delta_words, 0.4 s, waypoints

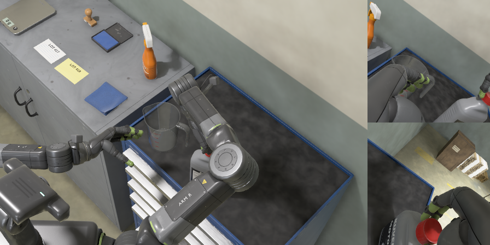R 100 1263 807, 2 100 -2, 68 -3 -73, 29, tips 3 25 122, 24 66 125, 6 71 125, -10 42 56, -22 42 51. L -134 1267 811, 92 34 -17, -18 0 -98, 96, tips 15 9 124, 21 -102 125, 4 -103 125, -13 -103 121, -28 -102 103. Camera 1480, 1 81 58, 100 -1 0

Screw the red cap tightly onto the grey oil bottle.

R up 4 away 1 tipaway 0 close 15t511536486i497481493m499480492r500500500l501499501 L right 0 tipaway 0t500500500i500501500m500500500r500500500l499500501
